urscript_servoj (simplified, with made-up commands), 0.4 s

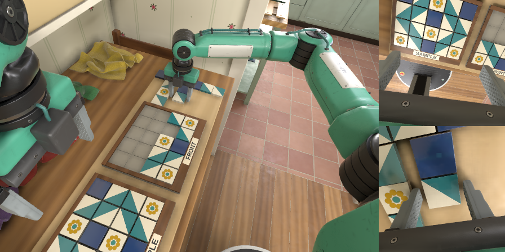R joints 84 79 -88 94 88 -86 110, 528 -565 868, 0 0 -100, -100 9 0, 57. L joints 102 1 -67 71 94 -115 74, 577 -82 1154, 0 0 -100, 0 -100 0, 110. Torso joints 556. Base. Camera 399 15 1435, 8 -62 -78, -96 -25 9
right: servoj([1.4668, 1.3841, -1.5436, 1.6470, 1.5427, -1.4994, 1.9196])
right: rq_move(122)
left: servoj([1.7781, 0.0108, -1.1755, 1.2408, 1.6488, -2.0094, 1.2892])
left: rq_move(0)
set_torso([0.556])
set_base([0.000, 0.000, 0.0000])

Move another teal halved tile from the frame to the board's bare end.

right: servoj([1.4860, 1.3837, -1.5249, 1.6494, 1.5533, -1.5399, 1.9217])
left: servoj([1.7781, 0.0113, -1.1753, 1.2417, 1.6489, -2.0095, 1.2895])
set_base([0.000, 0.000, 0.0001])
